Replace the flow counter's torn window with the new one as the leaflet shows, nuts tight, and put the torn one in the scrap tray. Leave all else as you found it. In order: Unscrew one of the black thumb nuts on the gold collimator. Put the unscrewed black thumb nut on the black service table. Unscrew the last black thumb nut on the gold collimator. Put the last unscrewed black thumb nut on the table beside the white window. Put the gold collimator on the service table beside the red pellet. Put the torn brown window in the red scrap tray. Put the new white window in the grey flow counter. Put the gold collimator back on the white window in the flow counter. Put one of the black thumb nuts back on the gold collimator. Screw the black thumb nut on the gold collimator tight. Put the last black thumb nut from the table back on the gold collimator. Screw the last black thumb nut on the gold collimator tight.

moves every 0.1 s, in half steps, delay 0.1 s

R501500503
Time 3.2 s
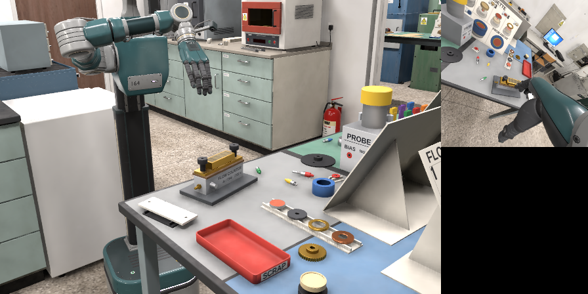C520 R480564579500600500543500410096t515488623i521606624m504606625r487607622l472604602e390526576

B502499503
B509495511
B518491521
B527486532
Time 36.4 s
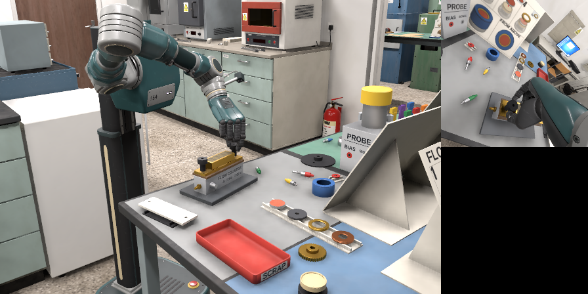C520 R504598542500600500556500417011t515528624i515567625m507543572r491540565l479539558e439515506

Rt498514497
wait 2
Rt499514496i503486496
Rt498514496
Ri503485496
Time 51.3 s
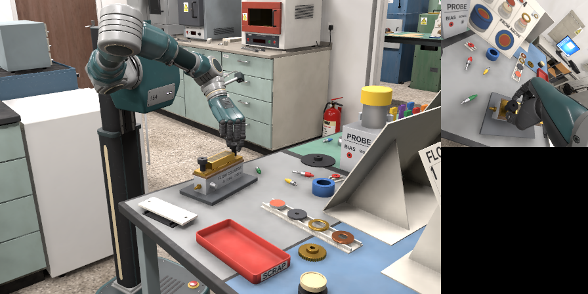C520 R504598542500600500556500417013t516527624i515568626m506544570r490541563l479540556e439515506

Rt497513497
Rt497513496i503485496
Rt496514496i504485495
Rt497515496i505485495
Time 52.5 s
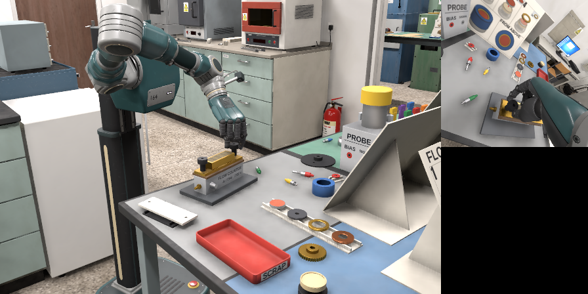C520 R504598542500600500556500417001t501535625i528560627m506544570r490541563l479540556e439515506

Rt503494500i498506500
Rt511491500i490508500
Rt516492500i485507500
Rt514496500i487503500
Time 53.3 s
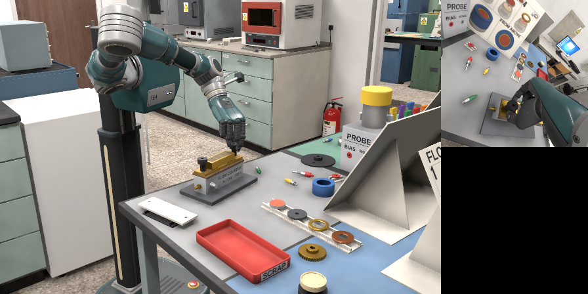C520 R504598542500600500556500417012t516528624i515567625m506544570r490541563l479540556e439515506

Rt497513497
Rt497514497i504486496
Rt497515497i505485496
Rt497516497i505485496
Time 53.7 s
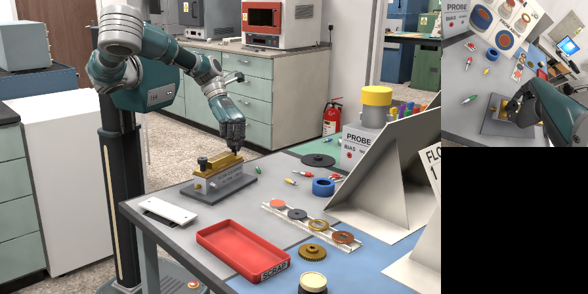C520 R504598542500600500556500417010t514529624i515566626m506544570r490541563l479540556e439515506

Rt497517497i504484496
Rt499517497i503484496
Rt500517497i501483496
Rt503516497
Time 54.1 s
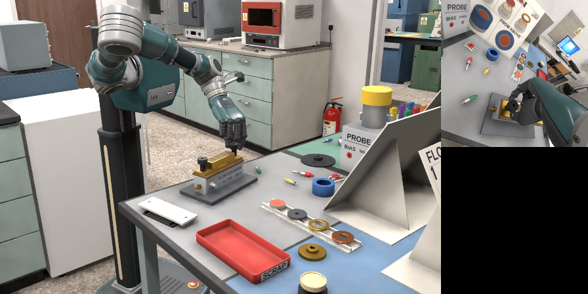C520 R504598542500600500556500417005t505533625i525563626m506544570r490541563l479540556e439515506

Rt497502500i503498500
Rt496499500i504501499
Rt496498500i504502499
Rt500496500i500504500
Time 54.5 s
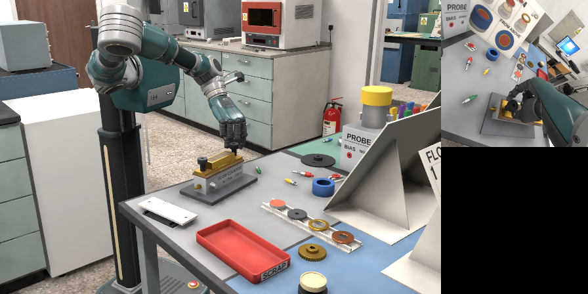C520 R504598542500600500556500417003t500534625i530560626m506544570r490541563l479540556e439515506

Rt507492500i492508500
Rt514492500i486508500
Rt516494500i485506500
Rt511500499i491499500
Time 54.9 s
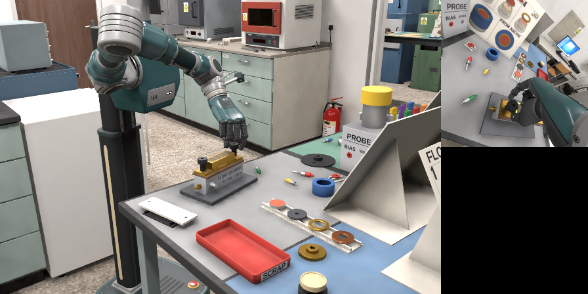C520 R503598542500600500556500417010t503529625i527566626m506544570r490541563l479540556e439515506

Rt505508498i497491499
Rt501514497i501485497
Rt498514497i502484497
Rt497513497
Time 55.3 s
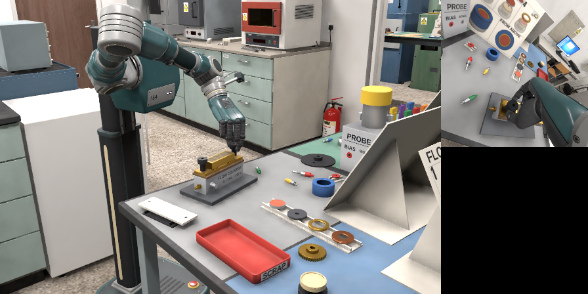C520 R504598542500600500556500417011t516529624i515566626m506544570r490541563l479540556e439515506

Rt497513497i503485496
Rt497514497i504485496
Rt497515496i505485495
Rt497517496i505485495
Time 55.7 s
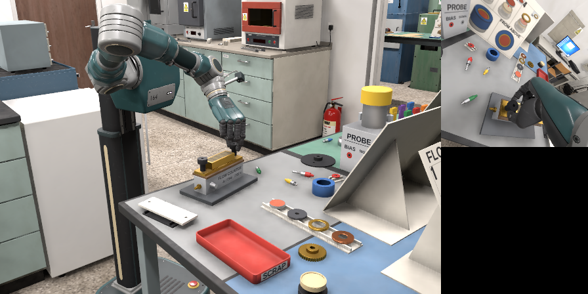C520 R504598542500600500556500417010t512529624i517565626m506544570r490541563l479540556e439515506

Rt498517497i504484495
Rt500517498i502484496
Rt502517498i500484496
Rt497503500i503497500
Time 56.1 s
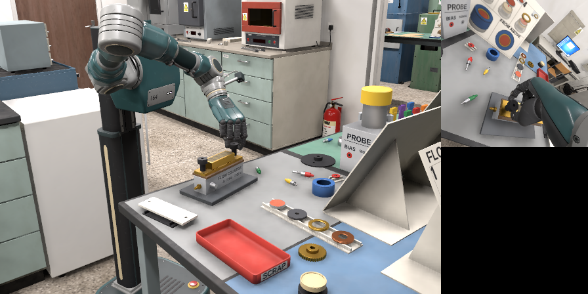C520 R504598542500600500556500417004t504534624i526562626m506544570r490541563l479540556e439515506

Rt496500500i503499500
Rt495498500i504501500
Rt498497500i502503500
Rt505494500i496507500
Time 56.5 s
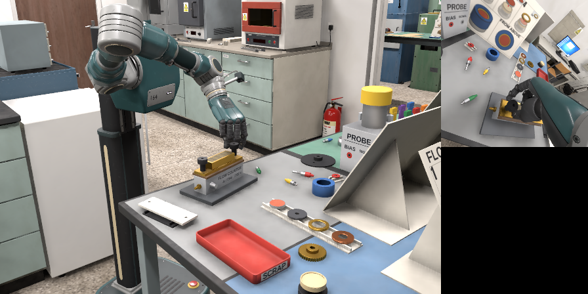C520 R504598542500600500556500417003t499534625i531561626m506544570r490541563l479540556e439515506

Rt512492500i488508500
Rt516492500i484507500
Rt513497499i488502499
Rt507505499i494494499
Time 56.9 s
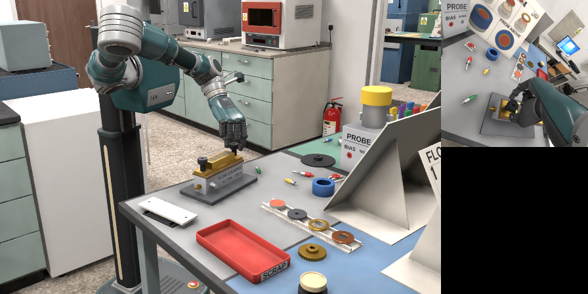C520 R504598542500600500556500417015t509527625i521569626m506544570r490541563l479540556e439515506

Rt503512498i500487498
Rt501515497i502484497
Rt498514497
Rt497513496i503485496
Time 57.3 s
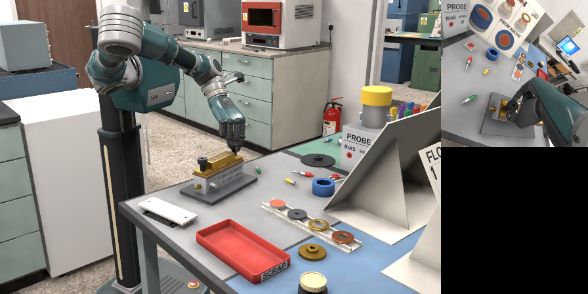C520 R503598542500600500556500417011t516529624i515566626m506544570r490541563l479540556e439515506

Rt496514496i504485496
Rt497515496i505485495
Rt497516497i505484496
Rt498517497i504484496
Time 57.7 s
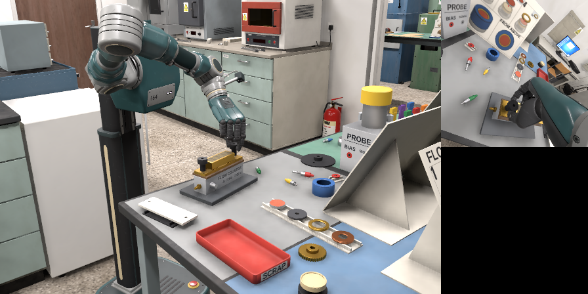C520 R504598542500600500556500417010t511530624i518565626m506544570r490541563l479540556e439515506

Rt499517497i502484496
Rt501517497i500484495
Rt503516498i498484496
Rt497501500i503498500
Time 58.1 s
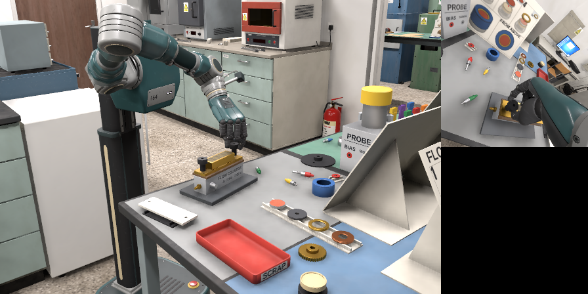C520 R504598542500600500556500417003t503534624i527561626m506544570r490541563l479540556e439515506

Rt496498500i505501500
Ri503503499
Rt501495500i498505499
Rt509492500i491508500
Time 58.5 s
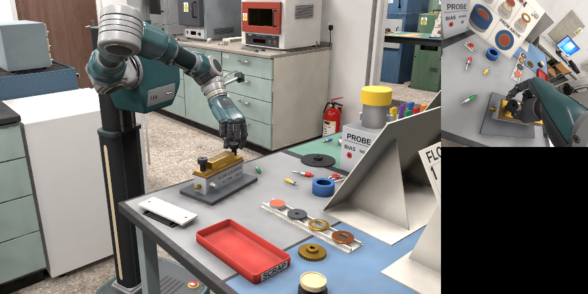C520 R504598542500600500556500417003t498534624i532561626m506544570r490541563l479540556e439515506

Rt515492500i486508500
Rt515494500i486505500
Rt509501499i492498499
Rt504509498i498490499
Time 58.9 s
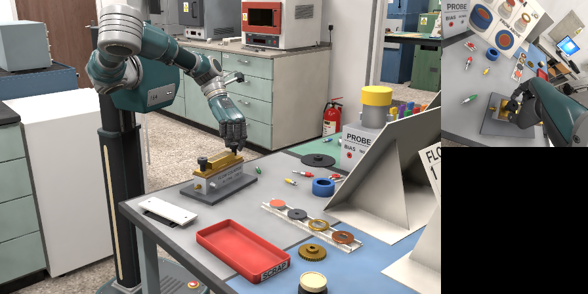C520 R504598542500600500556500417016t512526624i518570626m506544570r490541563l479540556e439515506

Rt501515497i501484498
Rt498514497i502485497
hold
Rt497514497i504486496
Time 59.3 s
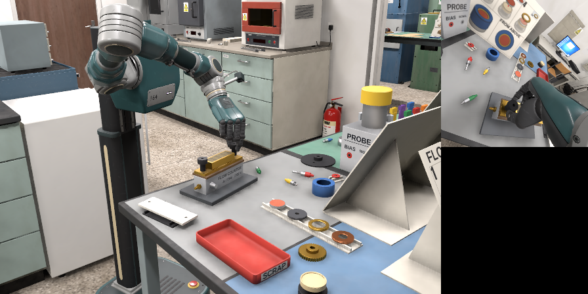C520 R504598542500600500556500417010t516529624i515566626m506544570r490541563l479540556e439515506

Rt497514497i504485496
Rt497516497i505485496
Rt497517497i504484496
Rt498517497i503484496
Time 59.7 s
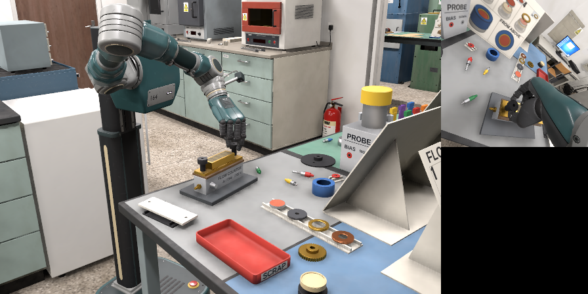C520 R504598542500600500556500417009t510530624i519565626m506544570r490541563l479540556e439515506

Rt500517497i501484495
Rt503517497i500484495
Rt497503500i504497500
Rt496500500i504500500
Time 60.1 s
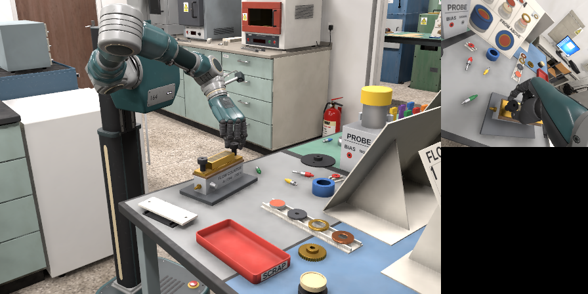C520 R504598542500600500556500417002t502535624i527561626m506544570r490541563l479540556e439515506

Rt495498500i504502500
Rt499496500i501503500
Rt506493500i494507500
Rt514491500i487508500
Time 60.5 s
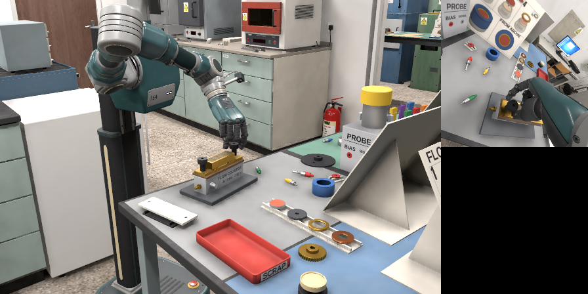C520 R504598542500600500556500417004t498533625i532562626m506544570r490541563l479540556e439515506

Rt516493500i484506500
Rt512498499i490501499
Rt506507499i496493499
Rt502514497i501486497
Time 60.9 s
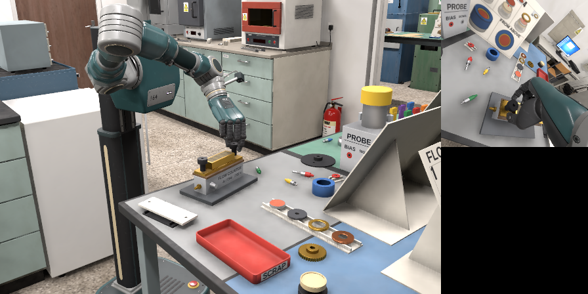C520 R504598542500600500556500417016t514526625i516570626m506544570r490541563l479540556e439515506

Rt501515497i502484497
Rt497513497
Ri503485496
Rt496514496i504485496
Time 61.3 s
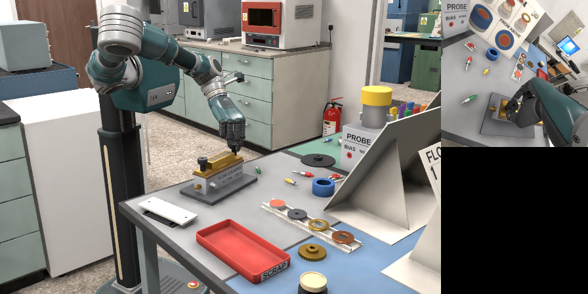C520 R504598542500600500556500417010t516529624i515566626m506544570r490541563l479540556e439515506

Rt496515496
Rt497516497i504485496
Rt498517497i503484496
Rt500517497i503484495
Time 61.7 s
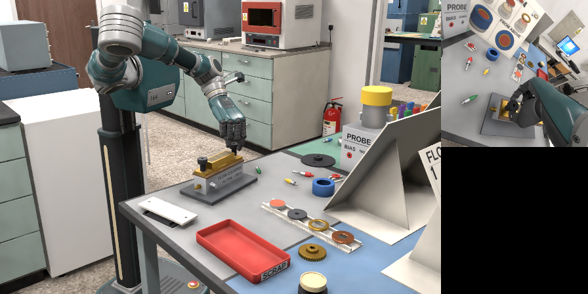C520 R504598542500600500556500417009t509530624i520565626m506544570r490541563l479540556e439515506

Rt502517498i501484496
Rt503516498i499484496
Rt496501500i503499500
Rt494498500i504502500
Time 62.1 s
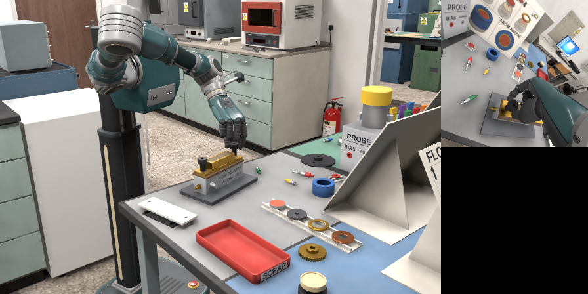C520 R504598542500600500556500417002t502535625i528560626m506544570r490541563l479540556e439515506

Rt497497500i503503500
Rt503494500i498506500
Rt511492500i490508500
Rt516492500i485507500
